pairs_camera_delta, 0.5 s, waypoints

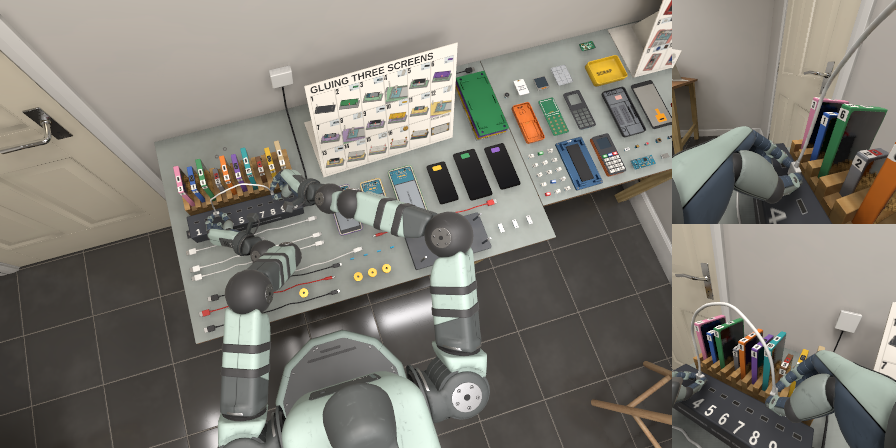R -161 -82 1155, -63 37 68, -28 -93 25, 2, tips 13 29 105, 13 50 105, 6 37 55, -8 35 49. L -324 -21 1209, -30 -65 70, 95 -27 16, 4, tips 13 -28 104, 13 -51 105, 6 -38 53, -8 -36 47. Base. Camera 1253, 2 -26 -96

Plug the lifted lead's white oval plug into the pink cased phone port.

R: position x=+0 y=+0 z=+0 grip=-1 thumb thumb_x=+1 thumb_y=+5 thumb_z=-1 index index_x=+0 index_y=-5 index_z=-2 middle middle_x=+0 middle_y=+0 middle_z=+0 ring ring_x=+0 ring_y=+0 ring_z=+0 | L: position x=+1 y=+1 z=+3 rotation rx=+0.0 ry=+0.0 rz=+0.0 grip=-4 thumb thumb_x=+1 thumb_y=-8 thumb_z=-2 index index_x=+2 index_y=+9 index_z=-3 middle middle_x=+0 middle_y=+0 middle_z=+0 ring ring_x=+0 ring_y=+0 ring_z=+0 | base forward=+0 left=+0 turn_left=+0.0
